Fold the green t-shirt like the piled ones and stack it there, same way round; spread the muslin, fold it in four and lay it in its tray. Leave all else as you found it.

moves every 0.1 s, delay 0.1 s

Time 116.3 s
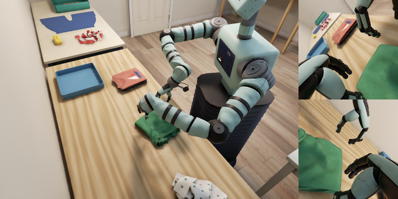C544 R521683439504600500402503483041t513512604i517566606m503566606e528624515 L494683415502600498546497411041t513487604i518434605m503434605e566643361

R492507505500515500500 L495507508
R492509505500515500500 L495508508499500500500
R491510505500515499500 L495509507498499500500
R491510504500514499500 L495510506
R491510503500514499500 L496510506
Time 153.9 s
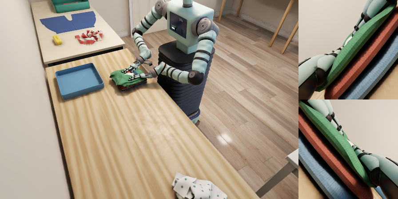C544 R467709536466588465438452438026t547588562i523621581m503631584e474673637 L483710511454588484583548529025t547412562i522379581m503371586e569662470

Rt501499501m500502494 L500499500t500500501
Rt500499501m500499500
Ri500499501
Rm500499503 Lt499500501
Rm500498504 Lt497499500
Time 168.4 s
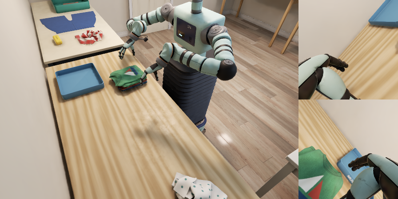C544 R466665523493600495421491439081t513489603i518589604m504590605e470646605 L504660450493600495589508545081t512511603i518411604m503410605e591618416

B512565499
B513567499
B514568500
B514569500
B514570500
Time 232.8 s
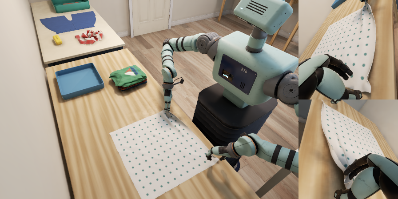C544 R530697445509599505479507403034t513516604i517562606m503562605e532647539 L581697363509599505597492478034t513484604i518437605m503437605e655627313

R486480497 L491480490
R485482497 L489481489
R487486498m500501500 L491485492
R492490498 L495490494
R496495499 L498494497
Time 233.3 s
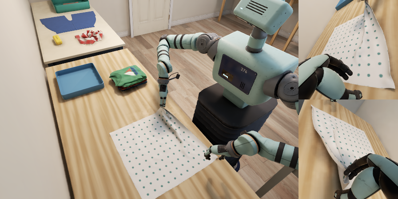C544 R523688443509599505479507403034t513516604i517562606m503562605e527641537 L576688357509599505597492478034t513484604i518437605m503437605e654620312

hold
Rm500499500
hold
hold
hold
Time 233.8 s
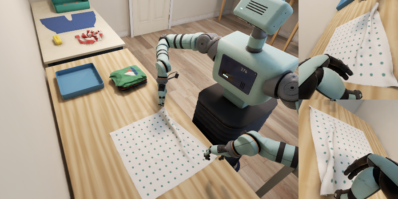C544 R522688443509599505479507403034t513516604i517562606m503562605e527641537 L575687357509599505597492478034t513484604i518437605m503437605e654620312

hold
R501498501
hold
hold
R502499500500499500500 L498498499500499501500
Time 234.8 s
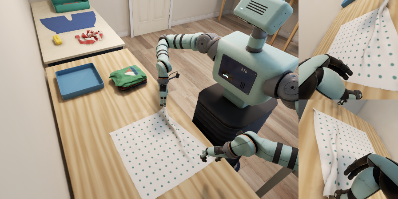C544 R525688443511599507482509402034t513516604i517562606m503562605e526641536 L568686353506600504599495487034t513484604i518437605m503437605e648621311

R515503497501494496500 L461494481498487504500
R514505496501494495500 L460495480498487504500
R513506496502494495500 L460496480497486504500
R511507496502494495500 L460497481497486504500
R509509496501493495500 L460498481497486504500
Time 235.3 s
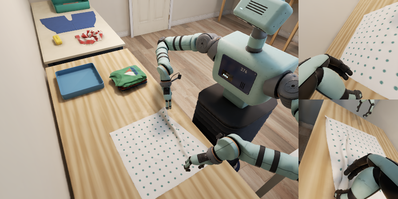C544 R533691441519598512494513401034t513516604i517562606m503562605e525645532 L546684341500600502599500512034t513484604i518437605m503437605e634627312

R507510496501494495500 L460500481498487503500
R506510497502495495500 L459502482499487503500
R504511497502495496500 L459504482499487502500
R502513496501496498500e502514492 L459507483498488502500
R501515496 L461509484498489502500
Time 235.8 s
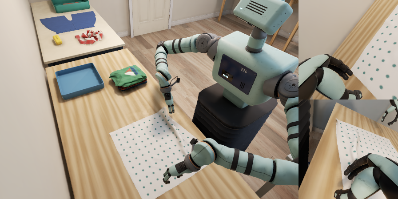C544 R536698439526595517506516401034t513516604i517562606m503562605e524651527 L523686330497600499593503536034t513484604i518437605m503437605e615633318

R500515498 L467509486499490501500
R499513498 L473508489499491501500
R499509498 L481505492499494502500
R500505499 L489503495499496502500
R501501500 L496501497
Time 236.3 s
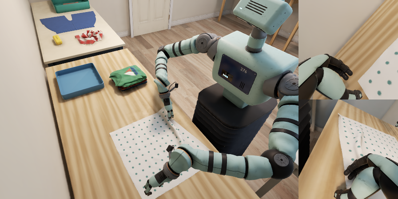C544 R535705437526595517507516402034t513516604i517562606m503562605e526655525 L507691324496600498586505550034t513484604i518437605m503437605e603637325

R501499500
hold
L501498500500500500500
hold
hold
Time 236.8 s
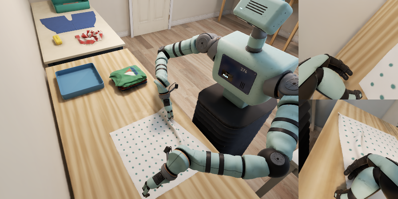C544 R535706437526595517507516402034t513516604i517562606m503562605e526655525 L506691323495600497586505551034t513484604i518437605m503437605e602637326

R501499500
R501500500
R501501500
hold
R501500501m500501500
R501501501 L501499501
R502500501
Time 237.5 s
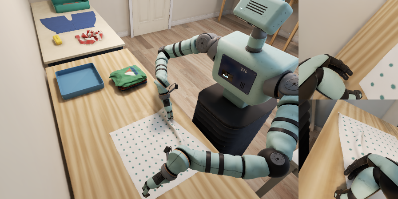C544 R535706437526595517507516401034t513516604i517562606m503562605e526656525 L506691323495600497586506551034t513484604i518437605m503437605e602637326

R504500502m500501501
R505500504
R507499505m500502502
R508499505
R509499506500500499500
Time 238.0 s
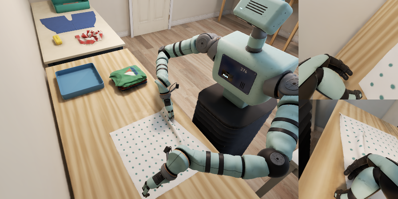C544 R537706439526595517507516401034t513516604i517562606m503562605e527655527 L506691323495600497586506551034t513484604i518437605m503437605e602637326

R509499506m500502501
R509499506
R510498506
R510498506
R509498506m500501500
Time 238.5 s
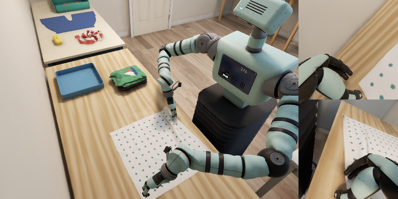C544 R541706442526595517507515401034t513516604i517562606m503563606e529654530 L506691323495600497586505551034t513484604i518437605m503437605e602637326

R509499506
R509500506
R508500505m500499499
R507501504
R505501503m500499500
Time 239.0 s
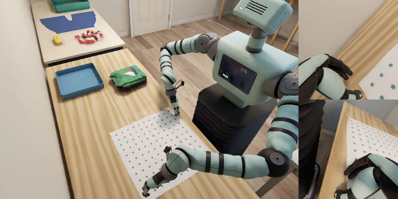C544 R545706445526595517507515401034t513516604i517562606m503563605e531654533 L506691323495600497586506551034t513484604i518437605m503437605e602637326

hold
hold
R500497500
R499493500
R498488499500500501500
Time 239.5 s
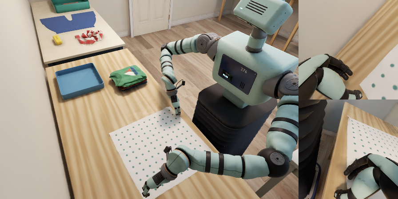C544 R546706445527595517507515401034t513516604i517562606m503562605e531653534 L506691323495600497586506551034t513484604i518437605m503437605e602637326

R496483497500501502500
R490479495500504502500
R484477494500506504500
R476476492499508505500
R468475490499510506500
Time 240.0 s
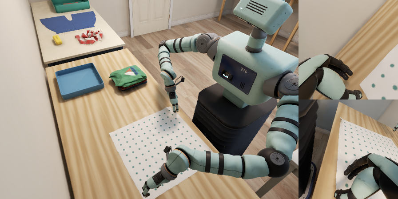C544 R540696443523596515499515401034t513516604i517562606m503562605e526647532 L506691323495600497586506551034t513484604i518437605m503437605e602637326

R464478488499510506500
R462482487499510506500e489496489
R462488487499511506500e491501488
R464492487499512506500e492503487
R466495486499513506500
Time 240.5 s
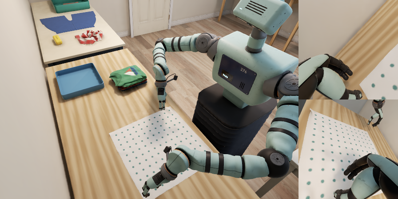C544 R518687435515598509478513403034t513516604i517562606m503562605e520644527 L506691323495600497586506551034t513484604i518437605m503437605e602637326

R466496486498514505500
R466497485498514505500
R466498485499514506500
R466498485499514506500
R466498484498514505500
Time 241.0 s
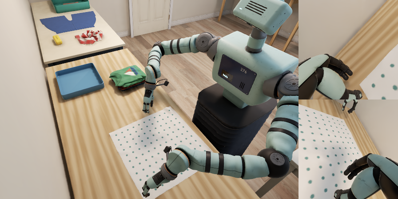C544 R499685426508600504452507412034t513516604i517562606m503562605e516646517 L506691323495600497586506551034t513484604i518437605m503437605e602637326

R466498483498514506500
R466499483499514506500
R466500483499513505500
R466501482498513504500
R466504482498513504500
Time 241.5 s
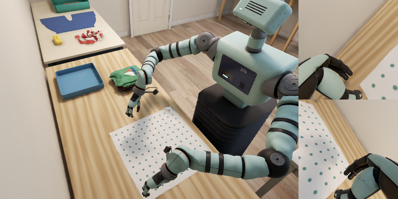C544 R479685416501600500431501427034t513516604i517562606m503562605e513649504 L506691323495600497586506551034t513484604i518437605m503437605e602637326

R467507482499512503500
R470509483499510503500
R474509485499509503500
R479508488499508503500
R484506491499506502500
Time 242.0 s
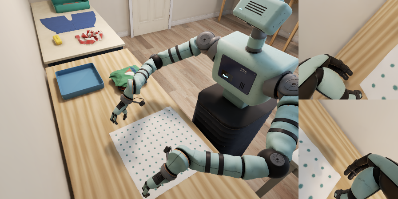C544 R462690407497600498418497443034t513516604i517562606m503562605e511651489 L506691323495600497586506551034t513484604i518437605m503437605e602637326

R490504494499504502500
R495502496
R498501499500501501500
hold
hold
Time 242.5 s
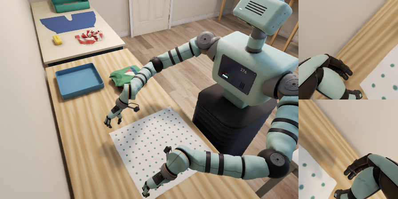C544 R457692404495600498415495447034t513516604i517562606m503562605e512652485 L506691323495600497586506551034t513484604i518437605m503437605e602637326

hold
R501500500 L501500500
R501503499500500499500 L500503500e495499503
R501507499 L499507501501499499500
R501510499501500499500 L499510501501499498500
R500512499501500498500 L499513501501499498500
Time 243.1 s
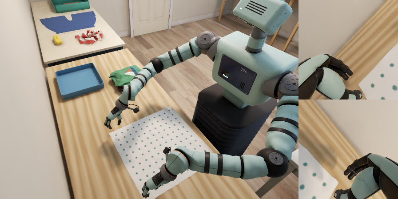C544 R457695404496600498415496447034t513516604i517562606m503562605e512653484 L506694323496600498585504552034t513484604i518437605m503437605e601638327

R500513499501499498500 L499515501501499498500
R501514499501499498500 L499515501501499498500
R501513499 L500514501501498498500
R501512499 L501513501500499499500
R501511500 L501512501
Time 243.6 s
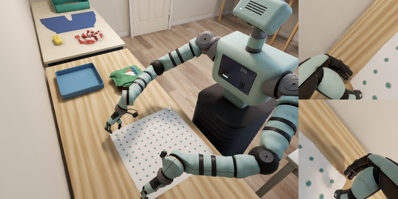C544 R457703403500600500415500447034t513516604i517562606m503562605e514655480 L505703324500600500584499554034t513484604i518437605m503437605e597642331

R501508500 L501509501
R501504500 L501505501
R501500501500500500500
hold
hold
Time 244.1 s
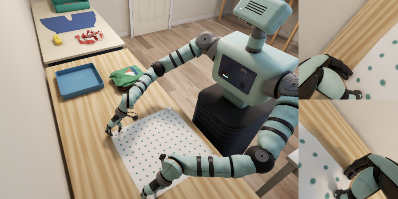C544 R457707403500600500415500447034t513516604i517562606m503562605e514655480 L505707324500600500584500553034t513484604i518437605m503437605e597643332

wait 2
R501499500
R501500500 L501499500
R502501500 L501500500
R502501500 L501500501
R502502500
L501500501
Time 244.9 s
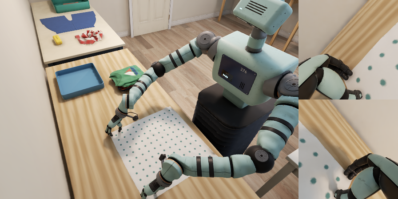C544 R457708403500600500415499447034t513516604i517562606m503562605e514656479 L505707324500600500584500554034t513484604i518437605m503437605e597643333

hold
R501501501i501500500 L501501500
Li500501500m501501500
R501502500
hold
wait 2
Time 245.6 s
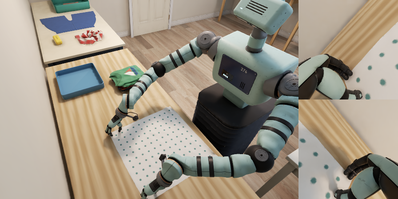C544 R457708403500600500415499447034t513516604i518562605m503562605e514656479 L505708324500600500584500554033t513484604i518438605m504438605e596644333

Rt500505500i500495500m500495500 Lt500495500i500505500m499505500
L501501501
Ri500494500m500495500 Li500505500m500505500
R501501501t500504500i500494500m500495500 Lt500496500i500505500m500505500
Rt500504500i500494500m500495500 Lt500496500i500505500m500505500
R501502500t500504500i500494500m500495500 Lt500495500i500505500m500505500
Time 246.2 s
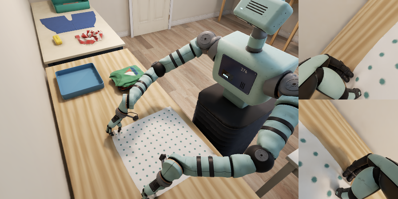C544 R457708403500600500415500447021t513521605i518555606m503554605e514656479 L505707324500600500584500554022t513479605i518444605m503446605e596644333

Rt500505500i500494500m500495500 Lt500495500i500505500m500505500
R501502501t500505500i500494500m500495500 Lt500495500i500505500m500505500
Rt500505500i500494500m500495500 Lt500495500i500505500m500505500
Rt500505500i500493500m500495500 Lt500494500i500506500m500505500
Rt500506500i500493499m500495500 Lt500494500i500506500m500505500
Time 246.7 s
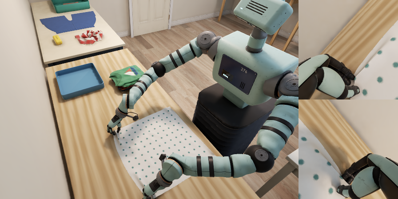C544 R457707403500600500415499447008t512526605i518547606m504547605e514656479 L505707324500600500584500554009t512474605i518451606m503453605e596644333

Rt500506500i500492498m500495500 L501501500t500494500i500506500m500505500
Rt500506500i500493498m500495500 Lt500493499i500507499m500505500
Rm500495500 L501501501t500493499i500507498m500505500
Rt500504499i499499500m500499500 Lt500493499i500506498m500505499
Rt501513496i498493497m500496498 Lt501491497i499506498m500503498
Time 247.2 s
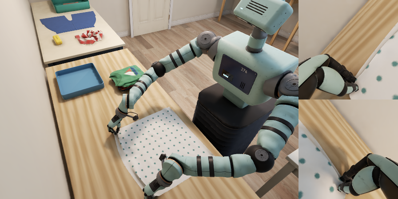C544 R457707403500600500415500447000t512529606i519542606m503541606e514656479 L505707324500600500584500554000t513470606i518457606m503458606e596644333

Rt502521493i498488495m500494497 Lt501483494i499510496m501506497
R501502501t503525490i498485493m501492496 Lt502477491i498514494m501508496
Lt502477491
Ri495488494 Li497513494
Ri497486493 Lt502476490i497513494m501508496
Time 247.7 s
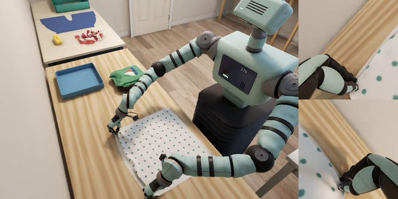C544 R457707403500600500415500447000t513531605i519541605m505540605e514656479 L505707324500600500584500554000t513469605i519460605m503460605e597644333

Lm501508496
R500503500
hold
hold
R500502500 L500501500
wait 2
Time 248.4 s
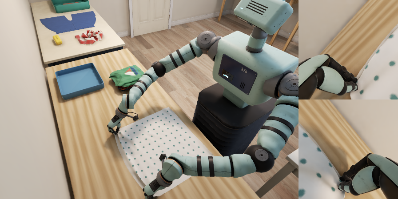C544 R457708403500600500415500447000t513531605i519541605m505540605e514656479 L505707324500600500584500554000t512468605i519461604m503460605e596644333

R501503501
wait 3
R501501501 L501499501500500501500
R503498502499500501500 L502497502
R505493503499500502500 L505493503499500502500
R507488504498500503500 L507487504498500504500
R510482506497500505500 L510482506497500505500
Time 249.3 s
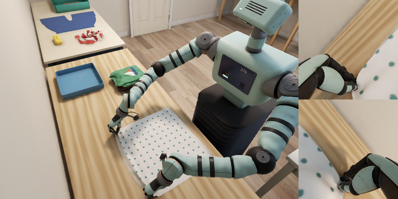C544 R458706403498600499415497447000t513531605i519541605m505540605e515656483 L506706325498600499584502554000t511466605i519461604m503464603e600643330

R512479507497499506500 L513479507496500505500
R514477507496500506500 L514477508496500506500
R515476508496500506500 L515477508496500507500
R516477509496500506500 L516477509496500507500
R516478509496500506500 L516477509496500507500
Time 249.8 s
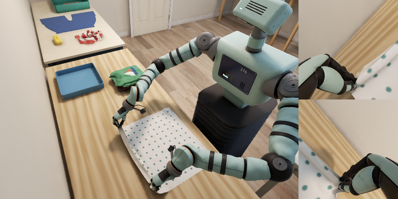C544 R464694407486599491417484447000t513531605i519541605m505540605e516658495 L512694328486599491583517553000t511465604i519461604m503464603e610642323

R517478510496500507500 L517478509496500507500e514496491
R517478510495500507500 L517478510496500507500
R518479510495500507500 L518479510496500507500
R518480510496500507500 L518480510495500507500
R518482509496500507500e505500515 L517482510495500506500
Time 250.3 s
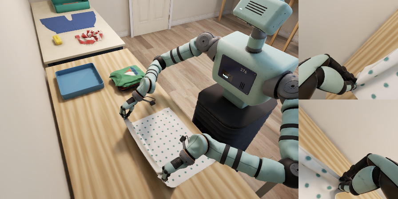C544 R473683412473595482420468450000t513531605i519541605m505540605e519660505 L521682334473595483580532551000t511465604i519461604m503464603e619641319

R517484509496500506500e505500514 L517485509496500506500
R514487508497499505500 L514487508497500505500
R511490506498500504500 L511490506498499503500
R507493504499500503500 L507493505498500502500
R505496502 L505496503499500502500
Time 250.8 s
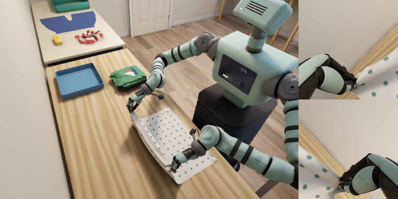C544 R480675416464590477424457452000t513531605i519541605m505540605e522661511 L528675338464590476576543549000t511465604i519461604m503464603e624642318

R503498501499500500500
R502498501
hold
hold
hold
B499500500
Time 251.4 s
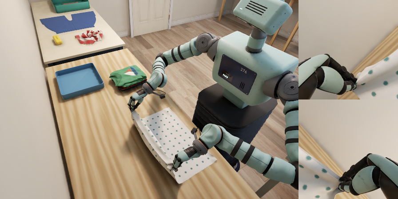C544 R481675417464590476424456452000t513531605i519541605m505540605e522661512 L528675338463590476576544548000t511465604i519461604m503464603e624642318

B491500500
B476500500
R504496503500500501500 B462500500
B454500500
B454500500
